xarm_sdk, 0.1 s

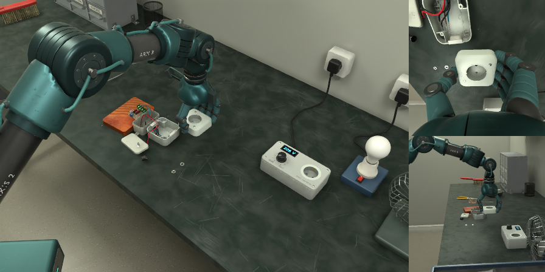R 492 526 80, 0 0 -100, 69 72 0, 69, tips 0 -45 144, 35 39 147, 12 42 147, -12 42 147, -35 38 147. Camera 457 -314 840, 5 71 -70, 100 -6 2
arm.set_servo_cartesian([492.2, 526.5, 80.0, 179.7, 0.1, 136.4])
arm.set_gripper_position(465)
arm.move_thumb(0.0, -45.1, 144.4)
arm.move_index(34.5, 39.5, 146.6)
arm.move_middle(11.5, 42.1, 146.6)
arm.move_ring(-11.5, 42.0, 146.6)
arm.move_little(-34.5, 38.1, 146.6)

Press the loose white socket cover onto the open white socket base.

arm.set_servo_cartesian([462.1, 556.4, 71.4, 179.8, -0.2, 140.5])
arm.set_gripper_position(363)
arm.move_thumb(0.0, -14.3, 137.9)
arm.move_index(34.5, 27.0, 145.0)
arm.move_middle(11.5, 25.7, 144.6)
arm.move_ring(-11.5, 26.0, 144.6)
arm.move_little(-34.5, 27.2, 145.4)
